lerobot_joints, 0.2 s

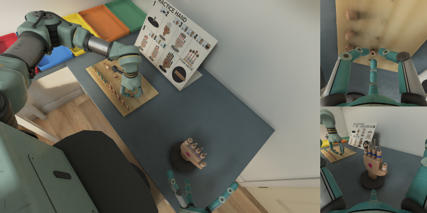R joints -26 42 -11 141 48 -12 109, 357 -145 164, 76 64 0, 56 -66 -50, 142, tips 0 -109 127, 96 55 129, -96 55 129. L joints 67 58 -84 114 -137 99 74, 420 298 40, 0 0 -100, 67 75 0, 27, tips 0 22 147, 18 -11 146, -18 -10 147. Torso joints 360. Base. Camera 199 -54 690, 38 29 -88, 75 -65 11
{"right_j1.pos": -26.3, "right_j2.pos": 41.7, "right_j3.pos": -10.6, "right_j4.pos": 140.6, "right_j5.pos": 48.2, "right_j6.pos": -11.7, "right_j7.pos": 108.6, "right_grip.pos": 100, "right_thumb_x.pos": 0.0, "right_thumb_y.pos": -109.1, "right_thumb_z.pos": 127.4, "right_index_x.pos": 95.6, "right_index_y.pos": 55.3, "right_index_z.pos": 128.6, "right_middle_x.pos": -95.6, "right_middle_y.pos": 55.2, "right_middle_z.pos": 128.6, "left_j1.pos": 66.8, "left_j2.pos": 58.2, "left_j3.pos": -83.7, "left_j4.pos": 114.3, "left_j5.pos": -137.1, "left_j6.pos": 99.2, "left_j7.pos": 74.3, "left_grip.pos": 19, "left_thumb_x.pos": 0.0, "left_thumb_y.pos": 21.6, "left_thumb_z.pos": 146.8, "left_index_x.pos": 18.3, "left_index_y.pos": -10.7, "left_index_z.pos": 146.4, "left_middle_x.pos": -18.4, "left_middle_y.pos": -10.5, "left_middle_z.pos": 147.0, "t1.pos": 359.8, "forward.pos": 0.0, "left.pos": 0.0, "turn_left.pos": 0.0}

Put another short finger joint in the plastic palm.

{"right_j1.pos": -26.3, "right_j2.pos": 41.7, "right_j3.pos": -10.6, "right_j4.pos": 140.6, "right_j5.pos": 48.2, "right_j6.pos": -11.7, "right_j7.pos": 108.6, "right_grip.pos": 100, "right_thumb_x.pos": 0.0, "right_thumb_y.pos": -109.2, "right_thumb_z.pos": 127.3, "right_index_x.pos": 95.3, "right_index_y.pos": 55.0, "right_index_z.pos": 128.9, "right_middle_x.pos": -95.3, "right_middle_y.pos": 55.0, "right_middle_z.pos": 128.9, "left_j1.pos": 65.6, "left_j2.pos": 57.9, "left_j3.pos": -83.8, "left_j4.pos": 113.8, "left_j5.pos": -137.7, "left_j6.pos": 98.1, "left_j7.pos": 74.8, "left_grip.pos": 19, "left_thumb_x.pos": 0.0, "left_thumb_y.pos": 21.7, "left_thumb_z.pos": 146.8, "left_index_x.pos": 18.3, "left_index_y.pos": -10.8, "left_index_z.pos": 146.4, "left_middle_x.pos": -18.0, "left_middle_y.pos": -10.2, "left_middle_z.pos": 147.0, "t1.pos": 359.8, "forward.pos": -0.1, "left.pos": 0.1, "turn_left.pos": 0.0}
